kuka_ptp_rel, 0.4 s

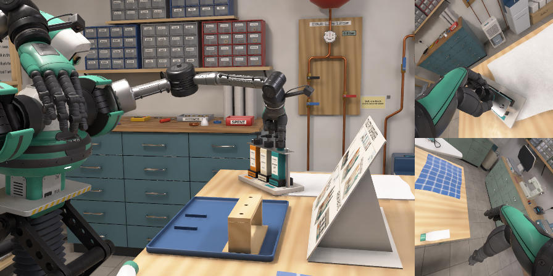R joints 118 83 -71 110 -103 103 -135, 426 -421 336, 0 0 -100, 91 -43 0, 96, tips 15 -12 123, 21 106 124, 4 106 125, -13 107 122, -28 104 102. L joints 117 40 -118 60 77 -103 118, 589 439 161, 3 2 -100, 26 -97 -1, 25, tips 16 -24 124, 23 -64 126, 6 -65 125, -10 -43 56, -22 -42 51. Torso joints 254. Camera 964 -1091 435, -38 91 -16, 93 38 -2

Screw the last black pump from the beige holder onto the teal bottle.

R: PTP_REL {A1 0.16, A2 -0.10, A3 0.12, A4 -0.08, A5 0.04, A6 0.20, A7 -0.03}
L: PTP_REL {A1 4.59, A2 5.90, A3 -2.83, A4 10.58, A5 -2.65, A6 7.53, A7 -8.92}
L: GRIP(10.2)
SET_torso({t1 -1.1})
